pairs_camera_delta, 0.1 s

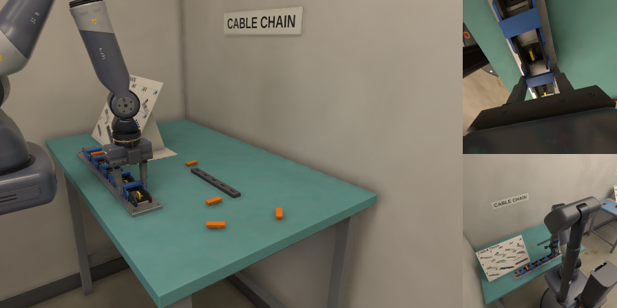R -263 86 889, -1 94 33, 80 -19 57, 54. Base. Camera 414, 1 -94 -33

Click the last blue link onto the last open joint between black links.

position x=+0 y=+0 z=+0 rotation rx=-0.1 ry=+0.0 rz=+0.0 grip=+12
